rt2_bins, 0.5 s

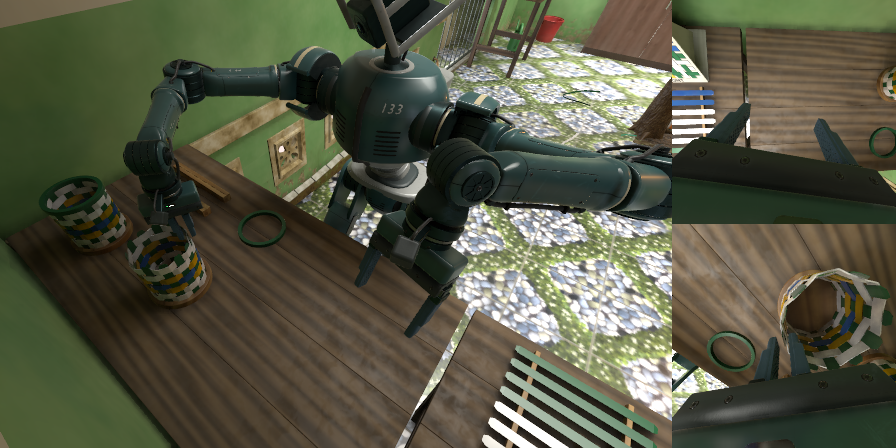R 521 -221 168, -1 0 -100, 89 -46 0, 15. L 487 268 322, 38 -10 -92, -25 -97 0, 90. Base. Camera 718 337 732, -56 -39 -74, -59 81 2

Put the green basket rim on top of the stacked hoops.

0 109 128 148 129 128 135 187 128 128 128 128 128 128 47 128 128 128
